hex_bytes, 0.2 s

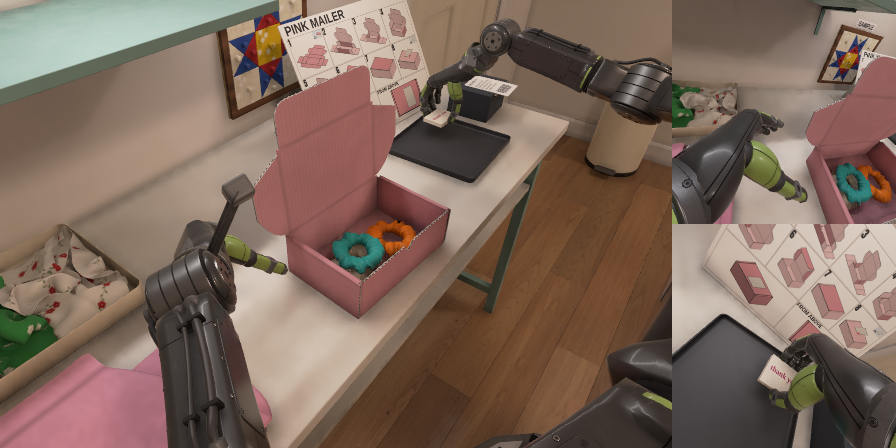R 249 539 1056, 2 100 -1, -80 2 60, 46, tips 16 18 124, 21 79 125, 4 79 125, -13 78 122, -28 75 109. L -120 450 487, 45 67 60, 80 0 -60, 96, tips 15 12 123, 21 -104 125, 4 -106 125, -13 -106 122, -28 -104 102. Base. Camera 596, 0 64 77, 100 0 0

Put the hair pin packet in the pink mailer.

94B7546FA7E680E801ACC800800800800800800800800800800800800800800800800800800800800800000800800800800800800800800800800800800800800800800800800
